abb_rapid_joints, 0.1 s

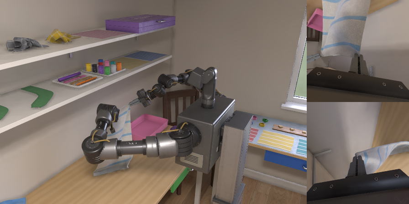R joints 100 44 -88 121 -51 -35 40, 626 -158 426, 79 38 -49, -44 -22 -87, 2. L joints 82 37 -64 112 -57 -30 102, 641 97 422, 70 -53 -49, 66 74 14, 3. Torso joints 790. Base. Camera -364 1251 1152, 47 -80 -38, -86 -51 2
T_ROB_R: MoveAbsJ [99.6,44.4,-88.3,120.9,-51.4,-35.2,40.1], vmax, fine, tool0;
T_ROB_R: g_MoveTo 2.2;
T_ROB_L: MoveAbsJ [81.7,36.9,-64.2,112.2,-57.1,-30.4,102.1], vmax, fine, tool0;
T_ROB_L: g_MoveTo 3.2;
Set_torso [789.7];
Set_base [0.0,0.0,0.0];

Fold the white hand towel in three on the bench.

T_ROB_R: MoveAbsJ [99.6,43.9,-85.9,117.8,-48.2,-35.7,36.4], vmax, fine, tool0;
T_ROB_R: g_MoveTo 0.5;
T_ROB_L: MoveAbsJ [83.2,37.6,-62.1,111.8,-56.0,-31.1,101.3], vmax, fine, tool0;
T_ROB_L: g_MoveTo 1.6;
